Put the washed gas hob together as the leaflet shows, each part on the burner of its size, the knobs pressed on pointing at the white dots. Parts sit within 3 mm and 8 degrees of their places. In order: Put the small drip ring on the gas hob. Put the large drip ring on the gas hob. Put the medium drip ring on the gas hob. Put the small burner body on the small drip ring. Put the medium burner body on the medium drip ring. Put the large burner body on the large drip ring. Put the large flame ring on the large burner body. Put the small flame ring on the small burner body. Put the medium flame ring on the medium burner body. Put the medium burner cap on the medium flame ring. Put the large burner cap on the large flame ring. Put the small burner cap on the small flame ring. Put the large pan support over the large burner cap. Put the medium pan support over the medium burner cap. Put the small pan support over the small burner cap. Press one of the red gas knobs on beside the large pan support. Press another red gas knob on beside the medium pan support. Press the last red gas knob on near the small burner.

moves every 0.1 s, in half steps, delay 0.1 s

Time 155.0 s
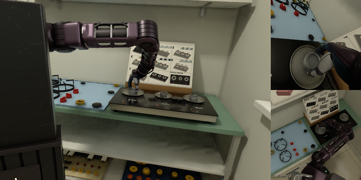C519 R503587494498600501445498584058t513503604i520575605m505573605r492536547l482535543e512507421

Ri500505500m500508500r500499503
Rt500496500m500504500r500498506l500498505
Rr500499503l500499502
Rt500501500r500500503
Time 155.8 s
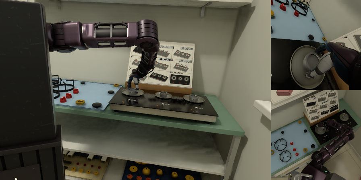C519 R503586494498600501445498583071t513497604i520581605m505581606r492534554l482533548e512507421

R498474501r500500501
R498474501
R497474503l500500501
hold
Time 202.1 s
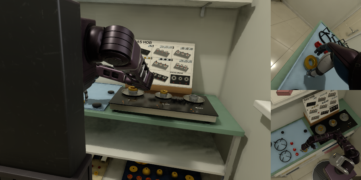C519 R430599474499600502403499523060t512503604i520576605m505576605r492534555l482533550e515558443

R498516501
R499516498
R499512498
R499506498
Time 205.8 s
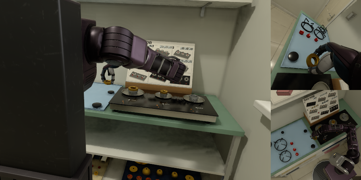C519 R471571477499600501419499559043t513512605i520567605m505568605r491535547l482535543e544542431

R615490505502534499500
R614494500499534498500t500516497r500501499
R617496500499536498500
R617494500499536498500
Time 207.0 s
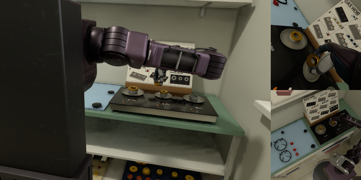C519 R540570481500600501474499596043t512512604i520567605m505568605r492536547l482535543e565527394

R616508496499532498500
R617508495500530500500
R616510496500530500500
R608512497500528500500
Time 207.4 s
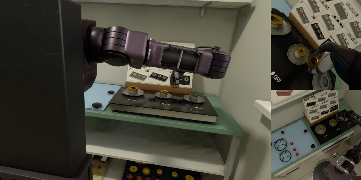C519 R563572480500600501494499600043t512512604i520567605m505568605r492536547l482535543e566526390

R597518498499524498500
R582522500500520500500
R568524501502516499500
R552526501502512499500
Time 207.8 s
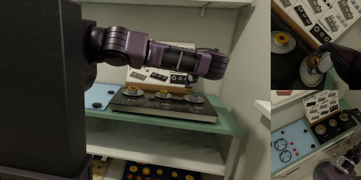C519 R581576480499600500509500600043t512512604i520567605m505568605r492536547l482535543e565527392

R540526498500510497500
R524524498
R514520499
hold
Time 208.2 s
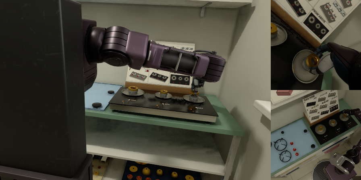C519 R589581480500600501515499599043t512512604i520567605m505568605r492536547l482535543e565530394

R500504500
hold
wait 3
R497496500
R496494501
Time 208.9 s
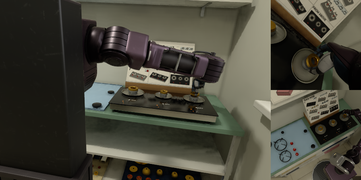C519 R590582481500600501515499599043t512512604i520567605m505568605r492536547l482535543e564531395

Rt502515498m500492498
hold
hold
R496498498500500497500
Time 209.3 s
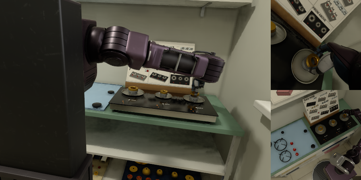C519 R590582481500600501515499599043t512512604i520567605m505568605r492536547l482535543e564530395

R493498498501500494500
R493500498499500493500
R494502499
R497504500
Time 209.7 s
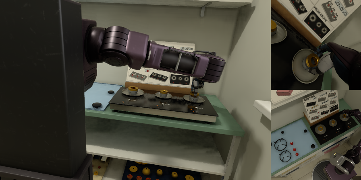C519 R589582481503600500515499599043t513512604i520567605m505568605r492536547l482535543e565530394

R497506500
R497508500
R497508500
hold
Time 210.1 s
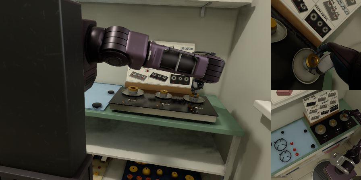C519 R589584481504600500515499599043t513512604i520567605m505568605r492536547l482535543e564531395

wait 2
R496498498
Rt500512499i499494500m500494499
Rt500504500i500498500m500498500
Rt500499500i500501500m500501500
R497500500t500497500i500503500m500503500
Rt500495500i500505500m500505500
Rt500492500i500508500m500507500r500499503l500500502
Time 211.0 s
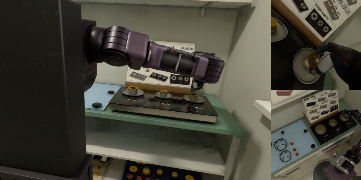C519 R589585481504600500515499599047t512510605i520569605m505569605r492536547l482535543e564531395

Rt500494500i500505500m501505500l500499503
Rt500497500m501502500r500498506l500498505
Rr500499503l500499503
R499496498l500500503
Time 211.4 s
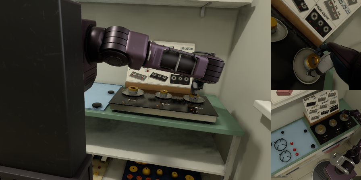C519 R589585481504600500515499599060t512503605i520575605m505575605r492535550l482534546e564531395

Rr500500502l500500501
R497490500l500500501
R497488500l500500501
R497482500r500500502
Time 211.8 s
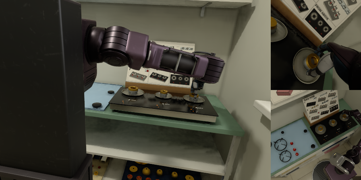C519 R589584481504600500515499599060t512503605i520575605m506575605r492534553l482533548e564531395

R497480500l501499501
R497478500
R499478498
R499484498
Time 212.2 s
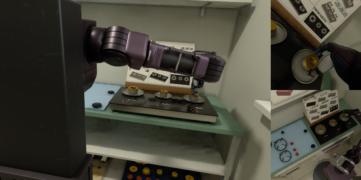C519 R589581481504600500515499599060t512503605i520575605m506575605r492534555l482533550e565530394

hold
hold
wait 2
R484494503
R469488507500498500500e502488496
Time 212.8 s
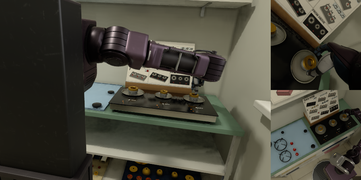C519 R589579481504600500515499599060t512503605i520575605m506575605r492534555l482532550e565529394

R449482510500494500500
R435478515500490500500
R414478521501488502500t501505500i499498500m500497500
R401480527501484502500t501500500i499500500m500499500
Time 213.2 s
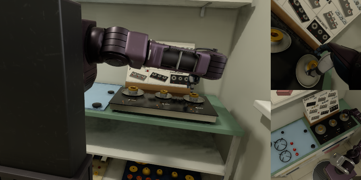C519 R581577483504600501511499599060t512503605i520575605m506575605r492534555l482532550e565527393

R392482529500482503500t500506500i500497500m500497499
R391484527498480501500t500499500i501500500m500501500
R391486527498480501500
R388488527501480502500i500501500
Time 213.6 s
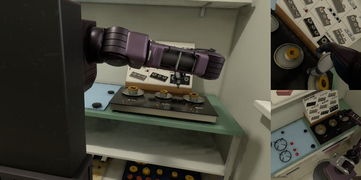C519 R562573488503600501500499600054t513507605i520573605m505573605r492534555l482532550e564528397

R386490528501480502500
R386490528500480500500
R388492530498480501500
R389496531498480501500
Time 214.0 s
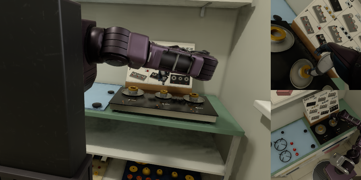C519 R541571493502600502487499599057t513505605i520574605m506574605r492534555l482532550e562531404

R390500533500482503500
R388504534500482500500t500501500m500499500
R388506534500480500500t500501500i500499500e461514566
R388508534500480500500t500501500
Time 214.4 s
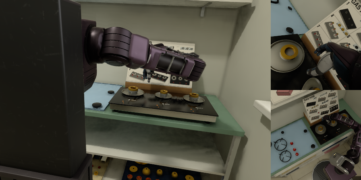C519 R520571499501600501475499597057t513505605i520574605m506574605r492534555l482532550e556536416

R390510536501482502500t500499500
R389514539501482502500t500501500m500499500
R395520542500484500500t500500499m500500499
R397526545502484499500t500500499m500500499
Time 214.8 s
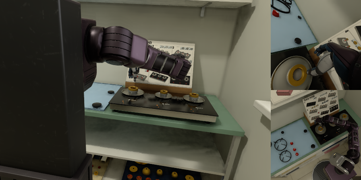C519 R499573506501600501463499593056t513505605i520574605m506573605r492534555l482532550e547539429

R401532547502486499500t500499500m500501500
R407538550503486500500t500500501m500500501
R414546550500488500500
R425552548500490500500t500501500m500499500
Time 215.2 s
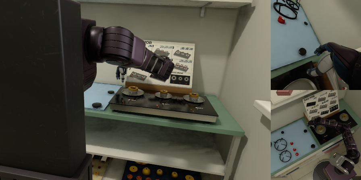C519 R480579515501600501454500589056t513505604i520573605m506574605r492534555l482532550e532542441

R442556540502492499500
R459560529t500499500
R475556517503498500500t499500500i500499500
R486552509t499500500
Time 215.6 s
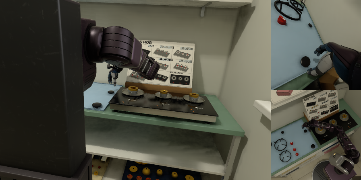C519 R468590523501600501449500586055t513506605i520573605m505573605r492534555l482532550e519546448

R494540505t500501500
R498530501e492506499
hold
R499504498
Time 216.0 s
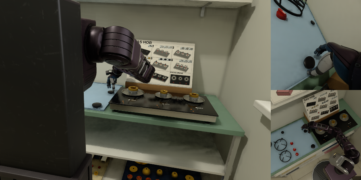C519 R467598525501600501448499586054t512506605i520573605m505573605r492534555l482532550e515549448

hold
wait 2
R497504497
R499512496500498500500
R499518496
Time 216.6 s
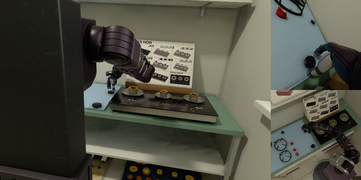C519 R467599525501600502449499586054t512506605i520573605m505573605r492534555l482532550e515549448

R497518497
R497516497
R499512498
R499506498500500500500
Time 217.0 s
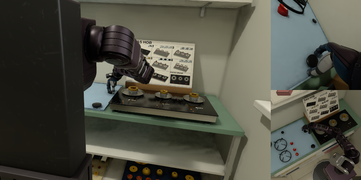C519 R467603524501600501448499585054t512506605i520573605m505573605r492534555l482532550e514551447

hold
hold
Rt500504500i500495500m500495500
hold
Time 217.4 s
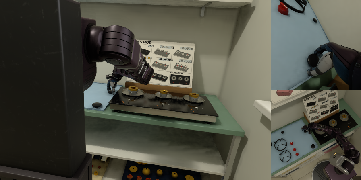C519 R467604524501600501448499585054t512506605i520573605m505573605r492534555l482532550e514551447

Rt500504500m500495500
Rt500504500i500495500m500495500
Rt500504500i500495500m500495500
Rt500504500i500495500m500495500
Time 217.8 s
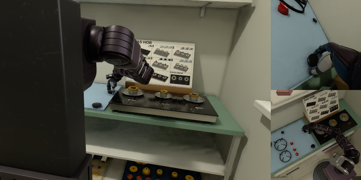C519 R467604524501600501448499585043t513511605i520566605m505566605r492534555l482532550e514551447

Rt500500499i500499500m500495500
Rt500503500i500499500m500499500
Rt501509499i500496499m500498499r500500499l500501499
Rt501515498i499494499m500496498r500500497l500500498
Ri499493499m500494498
Rt501514498i499492499m500493498l500500498
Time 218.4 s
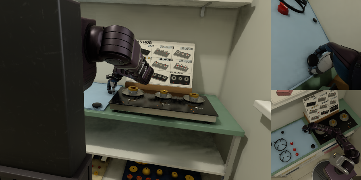C519 R467604524501600501448499585039t513513604i520564605m505564605r492534554l482533549e514551447

Ri499491499r500500498l501500498
Rr500500498
Rr500500498l501501498
hold
R499492498r500500498l500500498
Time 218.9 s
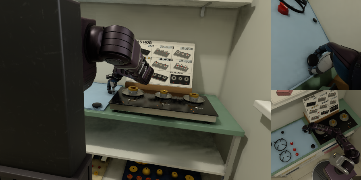C519 R467604524501600501448499585038t513513604i520564606m506563605r492534550l483533546e514551447

R499480498
R499464498
R500448497t500514498r500501498l500501499
R504432492
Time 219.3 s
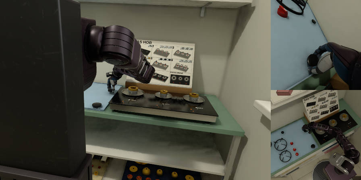C519 R467600524501600502448499585038t513513604i520564606m506563605r492534549l483533544e515550447

R511416486500502500500
R528406474500504500500
R545406463500506500500
R564416455498508501500e577462471
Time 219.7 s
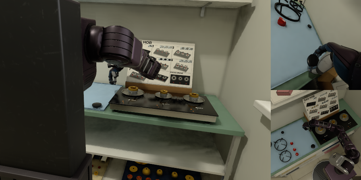C519 R471584521501600502449499586038t512513604i520563606m506563605r492535548l482534543e521545447

R579434448497510500500t502514498r499501499l500501499
R589452448497514500500
R596466447499516498500
R600476449500516500500
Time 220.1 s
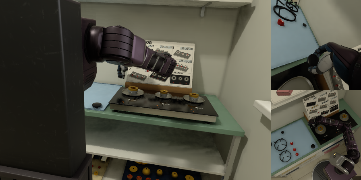C519 R486572512501600502456499590038t512513604i520563606m506563605r491535547l482535542e536539440

R608482448500518500500
R609488450497518500500
R609492453497518500500
R610496457499518498500
